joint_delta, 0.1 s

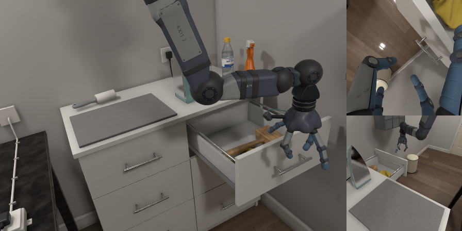R joints 141 12 88 2 -98 -26, -291 -233 852, -1 -1 -100, -47 -88 1, 50, tips 0 -33 147, 115 0 128, 0 33 146, -90 0 145. Torso joints 573. Base. Camera -411 496 1359, 56 -69 -46, -80 -58 -11

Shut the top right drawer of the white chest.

R548531396497564450499t500500500i500500500m500499500r500500500
